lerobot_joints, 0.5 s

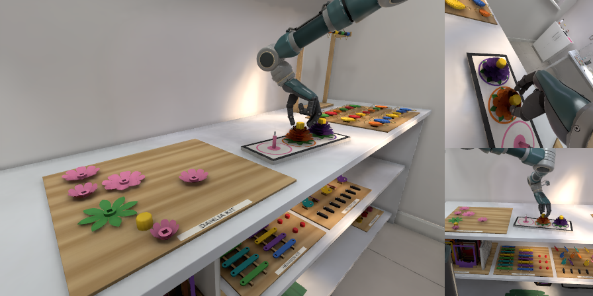R joints 24 72 -49 72 66 -97 158, 309 -578 80, 0 0 -100, -94 -34 0, 35, tips 15 22 125, 24 72 125, 6 72 125, -10 40 66, -21 39 59. Torso joints 812. Base. Camera 100 158 261, 54 -77 -35, -82 -57 -2
{"j1.pos": 23.9, "j2.pos": 72.0, "j3.pos": -49.1, "j4.pos": 72.4, "j5.pos": 65.8, "j6.pos": -96.8, "j7.pos": 158.4, "grip.pos": 36, "thumb_x.pos": 14.8, "thumb_y.pos": 22.0, "thumb_z.pos": 124.6, "index_x.pos": 24.0, "index_y.pos": 71.8, "index_z.pos": 125.4, "middle_x.pos": 6.2, "middle_y.pos": 71.8, "middle_z.pos": 125.4, "ring_x.pos": -9.7, "ring_y.pos": 39.8, "ring_z.pos": 66.2, "little_x.pos": -21.3, "little_y.pos": 39.2, "little_z.pos": 59.5, "t1.pos": 811.6, "forward.pos": 0.0, "left.pos": 0.0, "turn_left.pos": 0.0}

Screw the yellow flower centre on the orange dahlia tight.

{"j1.pos": 20.2, "j2.pos": 77.2, "j3.pos": -51.9, "j4.pos": 83.4, "j5.pos": 57.7, "j6.pos": -88.5, "j7.pos": 148.3, "grip.pos": 37, "thumb_x.pos": 14.7, "thumb_y.pos": 22.1, "thumb_z.pos": 124.6, "index_x.pos": 24.0, "index_y.pos": 71.4, "index_z.pos": 125.4, "middle_x.pos": 6.2, "middle_y.pos": 71.5, "middle_z.pos": 125.4, "ring_x.pos": -9.7, "ring_y.pos": 39.8, "ring_z.pos": 66.3, "little_x.pos": -21.2, "little_y.pos": 39.2, "little_z.pos": 59.5, "t1.pos": 811.7, "forward.pos": 0.0, "left.pos": 0.0, "turn_left.pos": 0.0}
